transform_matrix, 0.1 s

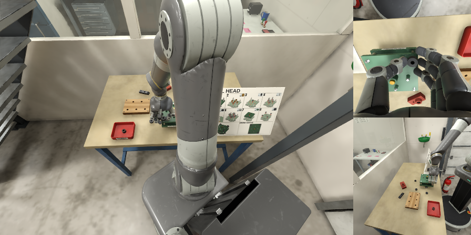R 422 -101 125, 0 0 -100, 64 77 0, 23, tips 0 -23 176, 30 17 177, 0 23 178, -30 15 176. Base. Head -36 55. Camera -2 114 795, 46 -34 -82, -59 -81 0
matrix: -0.770 0.637 -0.003 0.422 0.637 0.770 0.002 -0.101 0.003 0.000 -1.000 0.125; gripper: 0.023; thumb: 0.000 -0.023 0.176; index: 0.030 0.017 0.177; middle: 0.000 0.023 0.178; ring: -0.030 0.015 0.176
base: 0.000 0.000 0.000
head: -0.629 0.960

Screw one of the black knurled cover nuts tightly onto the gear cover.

matrix: -0.432 0.902 -0.002 0.423 0.902 0.432 0.003 -0.100 0.003 -0.001 -1.000 0.125; gripper: 0.008; thumb: 0.000 -0.013 0.172; index: 0.030 0.016 0.177; middle: 0.000 0.015 0.176
base: 0.000 0.000 0.001
